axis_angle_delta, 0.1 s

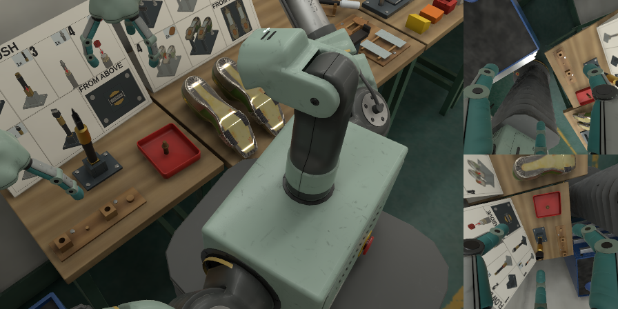R 491 -133 318, 1 0 -100, -56 83 -1, 114, tips 0 -65 147, 56 32 147, -56 32 147. L 386 218 308, -1 -1 -100, 97 -23 0, 142, tips 0 82 147, 71 -41 147, -71 -41 146. Base. Camera -93 349 895, 36 -51 -78, -83 -56 -1

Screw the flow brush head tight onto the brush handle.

right position: -2.6 -4.7 0.3; rotation: -0.04 0.27 -0.96 2.3; gripper: 14.2; thumb: 0.0 -1.5 0.1; index: 1.4 0.8 0.0; middle: -1.4 0.8 0.0
left rotation: 1.00 -0.07 0.02 0.1; thumb: 0.0 0.1 0.0; index: 0.0 0.0 -0.1; middle: 0.0 0.0 0.0
base: 0.0 0.0 0.0
